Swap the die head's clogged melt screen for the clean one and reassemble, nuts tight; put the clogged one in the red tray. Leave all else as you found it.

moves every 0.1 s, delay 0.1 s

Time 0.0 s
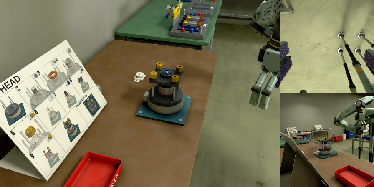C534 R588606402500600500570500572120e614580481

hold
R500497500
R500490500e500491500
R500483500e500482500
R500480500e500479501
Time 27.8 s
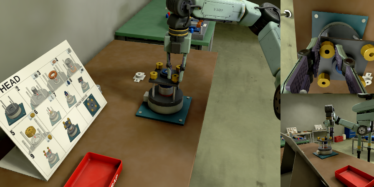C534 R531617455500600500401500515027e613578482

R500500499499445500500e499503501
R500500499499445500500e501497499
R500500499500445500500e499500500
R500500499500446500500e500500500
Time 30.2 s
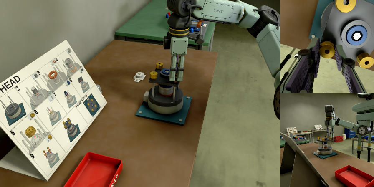C534 R531616455500600500493500600026e613581483

hold
hold
R500501499499500500515
R500501499499500500510
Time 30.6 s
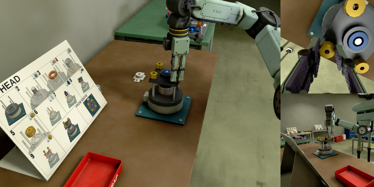C534 R531616455500600500483500599026e612582484

hold
hold
R500500500500504500500
R500500500500523500500e505486495
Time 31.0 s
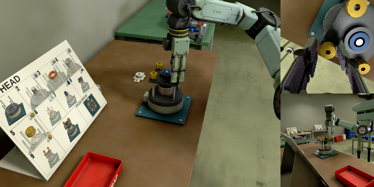C534 R531617454500600500483500599036e612583484

R500500500500544500500
R501499500500553500500
R500499500500555500500
R500500500500556500500e505486494
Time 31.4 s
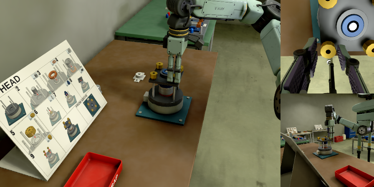C534 R531616454500600500555500583036e616573480

R500500500500554500500e502494497
R500500500500555500500e501498499
R500500500500556500500e500500500
R500500500500555500500e501498499
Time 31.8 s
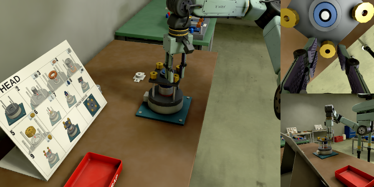C534 R531616454500600500597500526036e616571479

R500500500500554500500e501500500
R500500500500555500500e499504502
R500500500500555500500e500501501
R500500500500554500500e500501501
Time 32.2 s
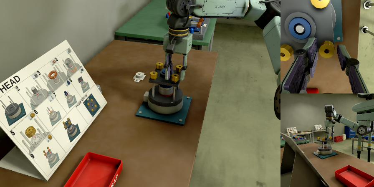C534 R531617454500600500585500447036e616571479

R500500500500556500500e501498499
R500500500500554500500e501499499
R500500500500556500500e501500500
R500500500500555500500e500502501
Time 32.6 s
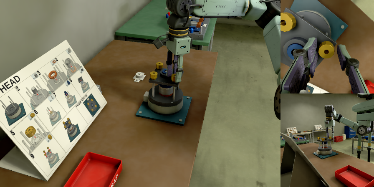C534 R531617454500600500509500400036e616571479

R500500501500556500500e500502501
R500500500500554500500e500502501
R500500500501555500500e501497499
R500500500501555500500e500499499
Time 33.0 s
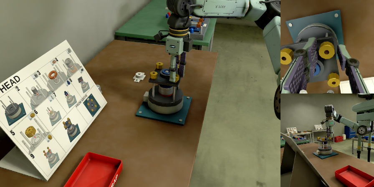C534 R531617454500600500432500427036e616571479

R500500500500555500500e500498499
R500500500499555500500e500500500
R500500500500555500500e499504502
R500500500500556500500e500501500
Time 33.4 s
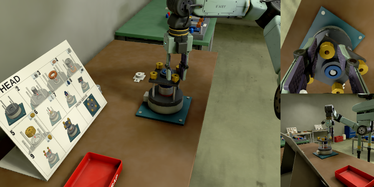C534 R531617454500600500401500490036e616571479

R500500500500555500500e500499499
R500500500500554500500e500500500
R500500500500551500482e500499500
R500500500500532500500
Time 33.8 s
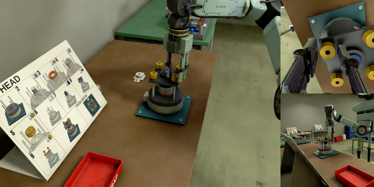C534 R531617454500600500425500566036e616571479

R500500500500505500500
R500500501500477500500
R501500500500455500500e491523510
R500500499500447500500
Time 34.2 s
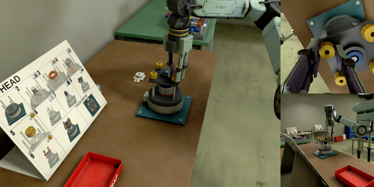C534 R531617455500600500421500561027e616572479

R500500499500445499500e493515506
R500500499500445500500e496509503
R500500500500445500500e500501500
R500500500500446499500e500499500
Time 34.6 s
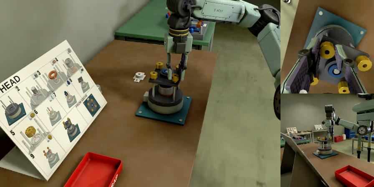C534 R531616455500600500401500483026e613580483

R500500500500446500500e500499500
R500500499500444500500e501497499
R500500499500445500500e499501500
R500500499500445500500e500499499
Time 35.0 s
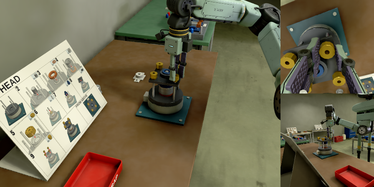C534 R531616455500600500445500417026e613579482

R500500499500445500500e498503501
R500501499500446500500e499500500
R499501499500444500500e498500500
R499501499500444500500e499500500
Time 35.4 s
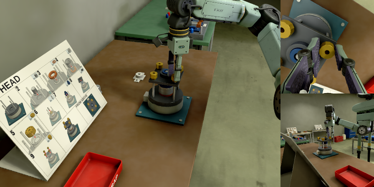C534 R531616455500600500533500406026e613579483

R499501499500445500500e500499500
R499501499500445500500e499501500
R500501499500445500500e500499499
R500501499500444500500e500501500
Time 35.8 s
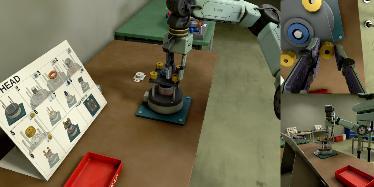C534 R531616455500600500588500452026e613579483

R500501499500446500500e500500500
R500501499499446500500e502499500
R500501498499445500500e500502501
R500501498500446500500e500499500
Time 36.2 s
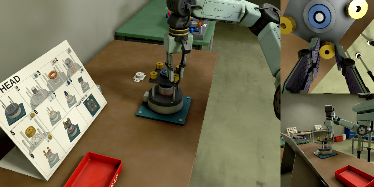C534 R531616455500600500595500532026e613579482

R500501498500445500500e498504501
R500501498500444500500e499501500
R500501499499446499500e497506502
R500501499500445499500e497505502
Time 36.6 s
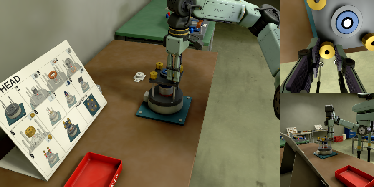C534 R531616455499600500542500591026e613580483

R500501499500448499500e497503501
R500498499500467500500
R500496499
R500496500
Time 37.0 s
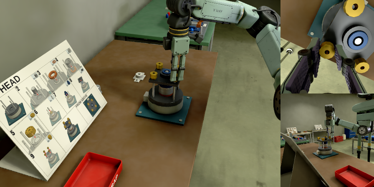C534 R531616454500600500483500599026e612581483

hold
R500499500
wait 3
R500491499500501500500
R499483498500504500500
